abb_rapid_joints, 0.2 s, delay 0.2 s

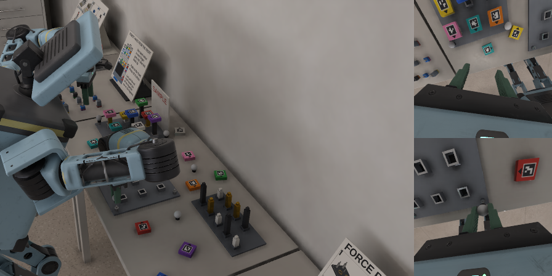R joints -43 145 61 141 88 -67 103, 309 -139 69, 0 0 -100, -1 -100 0, 23. L joints 145 71 -99 132 -72 96 31, 361 305 208, 0 0 -100, -50 -86 0, 58. Torso joints 401. Base. Camera -59 -1319 1114, 43 72 -55, 88 -48 6
T_ROB_R: MoveAbsJ [-42.6,145.0,61.2,141.0,87.6,-66.6,102.7], vmax, fine, tool0;
T_ROB_R: g_MoveTo 22.6;
T_ROB_L: MoveAbsJ [144.5,71.1,-99.2,131.6,-72.3,96.4,30.7], vmax, fine, tool0;
T_ROB_L: g_MoveTo 58.4;
Set_torso [401.4];
Set_base [0.0,0.0,0.0];

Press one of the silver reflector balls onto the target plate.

T_ROB_R: MoveAbsJ [-43.2,145.2,60.6,140.8,86.5,-66.1,102.9], vmax, fine, tool0;
T_ROB_R: g_MoveTo 0.2;
T_ROB_L: MoveAbsJ [144.4,71.0,-99.3,131.5,-72.3,96.3,30.6], vmax, fine, tool0;
